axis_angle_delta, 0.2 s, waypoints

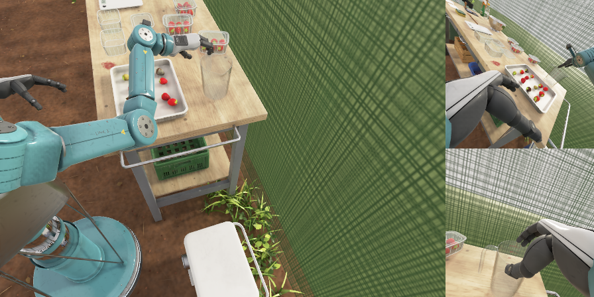R 699 -231 1037, 58 -7 -81, 45 -80 39, 56, tips 15 11 124, 21 82 125, 4 82 125. L 329 95 990, 17 -91 -37, -95 -26 20, 96, tips 15 12 123, 21 -106 124, 4 -106 125. Camera 0 -639 1611, 53 22 -82, 44 -90 5

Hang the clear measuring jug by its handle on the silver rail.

right position: 0.1 0.0 -0.2; rotation: 0.85 -0.39 0.36 0.1; gripper: 5.4; thumb: 0.1 0.3 0.0; index: 0.0 -0.2 0.0; middle: 0.0 -0.2 0.0
